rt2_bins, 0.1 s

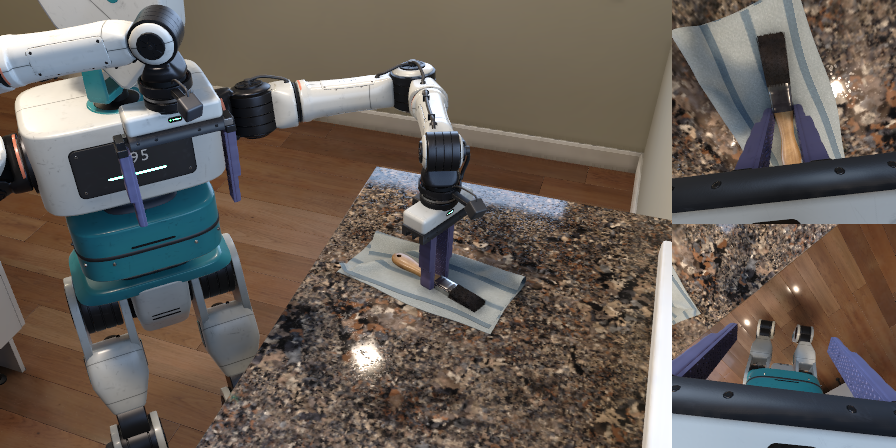R 370 44 1182, 0 0 -100, 0 -100 0, 128. L 415 439 928, 0 0 -100, 36 -93 0, 28. Camera 1274 -86 1803, -74 29 -60, 39 92 -4

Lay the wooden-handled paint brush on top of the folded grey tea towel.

0 128 128 128 128 128 128 0 128 128 128 128 128 128 151
